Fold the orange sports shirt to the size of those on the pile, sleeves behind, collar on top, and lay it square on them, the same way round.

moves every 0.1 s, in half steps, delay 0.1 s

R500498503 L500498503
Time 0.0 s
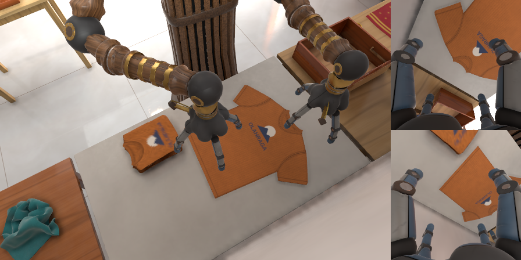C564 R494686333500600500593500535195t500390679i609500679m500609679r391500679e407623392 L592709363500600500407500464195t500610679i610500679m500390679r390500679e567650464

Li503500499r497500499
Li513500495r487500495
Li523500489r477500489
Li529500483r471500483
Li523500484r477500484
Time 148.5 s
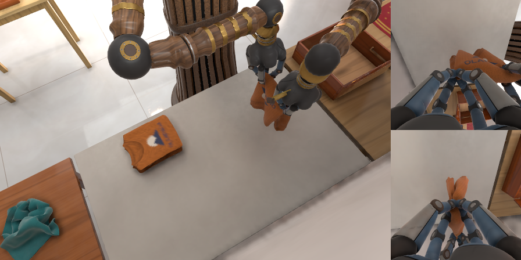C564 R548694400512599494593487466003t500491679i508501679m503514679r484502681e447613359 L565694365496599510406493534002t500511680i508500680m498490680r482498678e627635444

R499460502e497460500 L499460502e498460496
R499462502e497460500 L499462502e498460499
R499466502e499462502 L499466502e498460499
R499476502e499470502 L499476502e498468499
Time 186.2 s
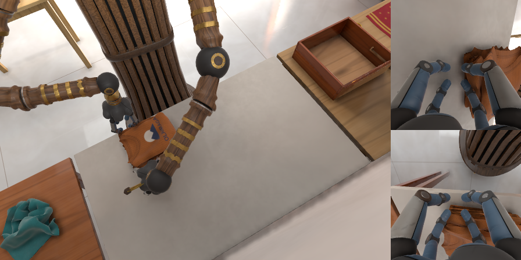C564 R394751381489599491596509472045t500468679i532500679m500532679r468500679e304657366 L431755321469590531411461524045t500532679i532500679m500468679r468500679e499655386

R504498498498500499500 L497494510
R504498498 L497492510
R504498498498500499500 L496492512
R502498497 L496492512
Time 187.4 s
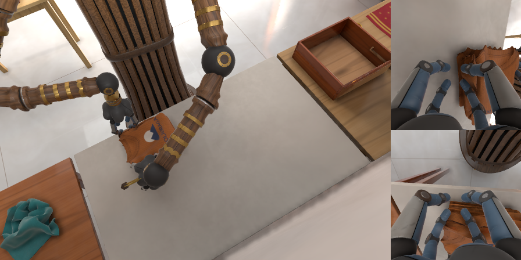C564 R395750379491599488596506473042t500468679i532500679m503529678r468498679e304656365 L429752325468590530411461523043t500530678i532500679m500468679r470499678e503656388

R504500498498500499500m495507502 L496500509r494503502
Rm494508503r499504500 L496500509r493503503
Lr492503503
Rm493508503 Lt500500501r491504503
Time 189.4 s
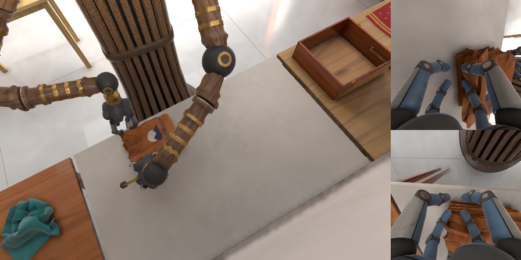C564 R395749379491599488596506473047t500468679i532500679m497534679r467502679e303656365 L429751325469590531411461524045t500533679i532500679m500468679r464501680e504656388

R500490507503500502500 L503486500r496500501
R500486507505502504500m500503501 L504482498r499499500
R498482509m501500500 L507478498497500500500r506498498e511488496
R502478511501500506500m504494499 L508474499492500504500r508498498e526492505
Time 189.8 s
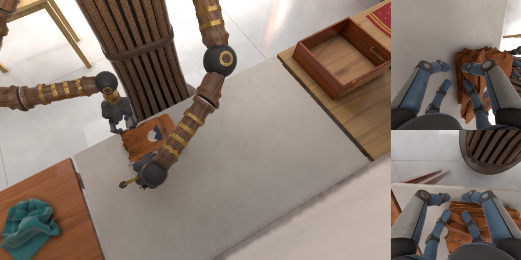C564 R395747380489599491596508472053t500468679i532500679m496540681r467501679e303655365 L429748325469590530411461524045t500532679i532500679m500468679r459502681e505655388

R504472511498500509500m504493498 L511470498487498508500
R510464513496500509500m503494498 L517464500486498509500
R512458514496500509500 L520462503484498511500r502499499
R515456514497500510500 L522462504484498511500
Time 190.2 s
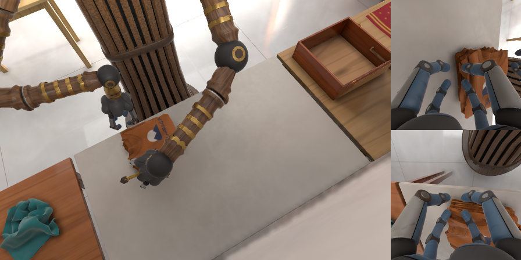C564 R396740382484598489595513472046t500468679i532500679m500534679r467501679e307657363 L432741323464591521413459527045t500532679i532500679m500468679r466500680e514655392

R518460513497500510500e554508468 L524464508484498511500
R521466516494500511500e567498450 L526466509484496511500
R524472515494500508500e573494449 L528470513486496512500
R528474519494500508500e573496455 L528474519488498513500e545516551
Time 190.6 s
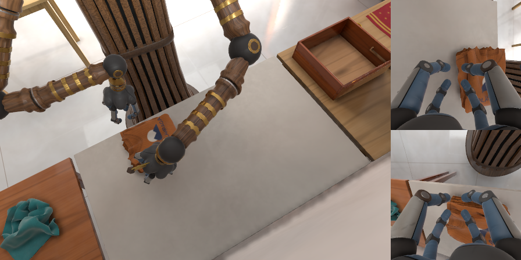C564 R399731384477596486594518472046t500468679i532500679m500533679r467501679e318658357 L437733324456589509416455530045t500532679i532500679m500468679r467500679e526659402

R532476521495500506500e580498460 L530476523488498513500e542516554
R538476523495500506500e587500463 L535476526489498512500
R542478524495500506500e592500466 L536478529489498512500
R546482525495500506500e594500475 L537480530489498512500
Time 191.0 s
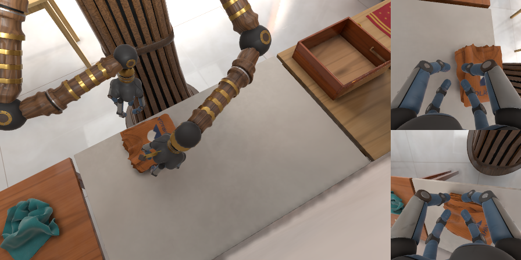C564 R407726389473595483593522471046t500468679i532500679m500533679r467501679e335658348 L443728329448585499419451533045t500532679i532500679m500468679r467500679e536663415

R546484525495500506500e594496478 L538482533490498513500
R546486525496500505500e598488476 L537484535492498511500
R545488523496498505500e598480476 L537486535490498510500
R545490523496498505500e593480482 L534490535491498508500
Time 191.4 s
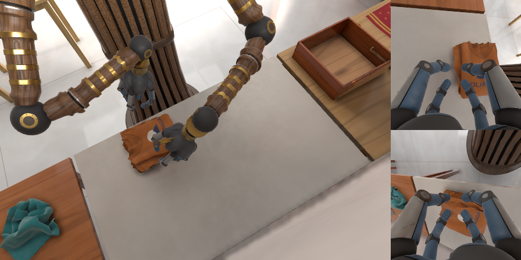C564 R417723394468593480592525470046t500468679i532500679m500533679r467501679e357657342 L452724335441580491423447536045t500532679i532500679m500468679r467500679e543669431

R543492522498500503500e583482489 L531490533492498507500
R538496519498500503500e576478489 L527492530494498508500
R532496517e567474490 L525494526495500506500
R526498515499500502500e555478493 L520496523496500505500
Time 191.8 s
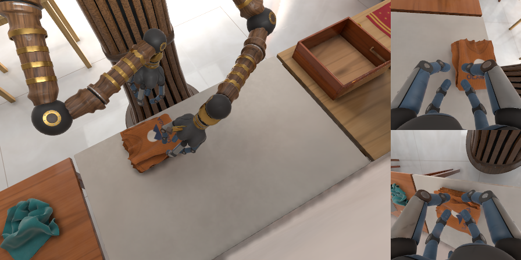C564 R427721398465591477591527470046t500468679i532500679m500533679r467501679e377653340 L459722342436575485426445538045t500532679i532500679m500468679r467500679e546673446

R519498512e540482497 L514498518498500503500
R515498506500500500500e529480494 L508498513498500503500
R506498505500500500500e520482493 L504498508
R500500503e508490496
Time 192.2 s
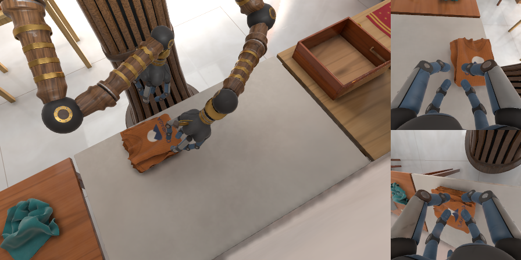C564 R431721400465590476591528470046t500468679i532500679m500533679r467501679e388649339 L462721345434573483427444539045t500532679i532500679m500468679r467500679e547674454

hold
hold
hold
hold
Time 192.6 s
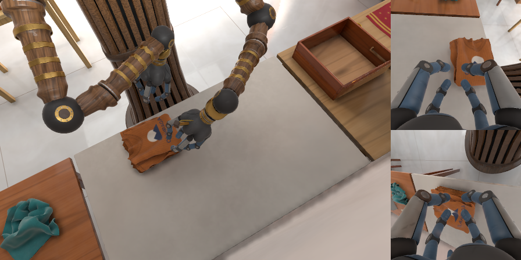C564 R431721400464590476591528470046t500468679i532500679m500533679r467501679e389648339 L462721345434573483427444539045t500532679i532500679m500468679r467500679e547674454

hold
R497500498 L496500499
hold
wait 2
Re506488495 L497500500
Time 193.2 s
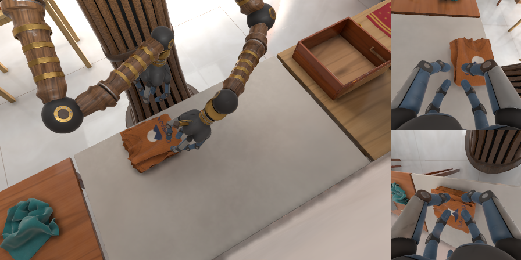C564 R431721399464590476591528470046t500468679i532500679m500533679r467501679e389648338 L462721345434573483427444539045t500532679i532500679m500468679r467500679e547674454

R498498503e513480490 L498502499501500498500
R500498503e516476489 L499504494504500495500
R502498504e517476490 L499506492505500494500
R502496504e519476492 L499508492505502494500
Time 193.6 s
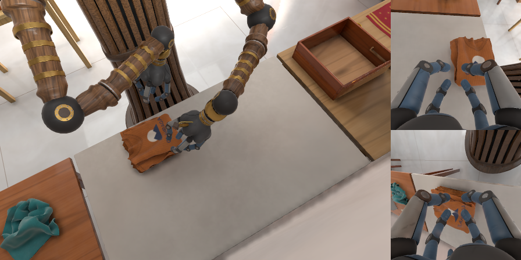C564 R431721400465590476591528470046t500468679i532500679m500533679r467501679e391645337 L462722344435574484427444539045t500532679i532500679m500468679r467500679e547673452

R502496504e518478493 L500512490508502493500
R504494505e518476493 L500514487509500492500
R504494505e520474493 L499516484510502490500
R504496505e520476493 L499516484511502488500
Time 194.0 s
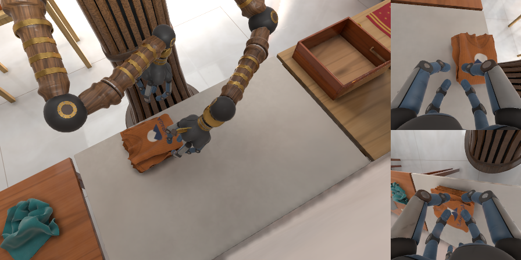C564 R433720400465590476591528470046t500468679i532500679m500533679r467501679e396640336 L463725342439578489424446536045t500532679i532500679m500468679r467500679e548671445

R505496506e521476496 L499518484512502487500
R506494509e522476497 L499520484511502486500
R507492508e522476497 L498520483511502486500
R508492509e522476497 L498522486515502484500
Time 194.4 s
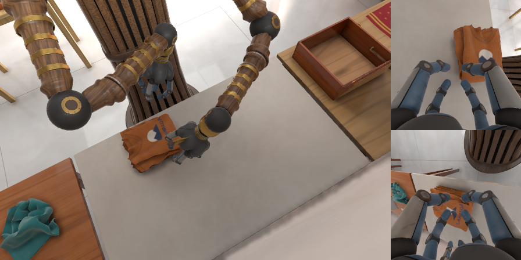C564 R434719402465590476591528470046t500468679i532500679m500533679r467501679e402635335 L463730338446584498420450533045t500532679i532500679m500468679r467500679e547666433

R508492509e521476498 L499520484515502484500
R508494509e523474500 L496522485515502484500
R508494509e523474500 L495522486518502483500
R508492509e523474500 L496522489519502482500
